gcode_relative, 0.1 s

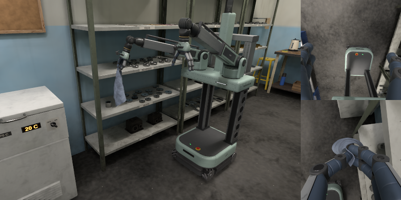R 775 -401 1041, 36 -12 -93, -10 -99 9, 0, tips 0 -5 146, 12 4 148, -12 4 147. L 683 170 1163, 0 0 -100, 0 -100 0, 126, tips 0 75 145, 12 -74 147, -12 -74 147. Camera 1621 976 1442, -60 -70 -38, -77 64 2

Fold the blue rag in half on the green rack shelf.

T1 G91 G1 X1.0 Y-1.0 Z0.2 A-1.6 B0.1 C2.9 S0.0
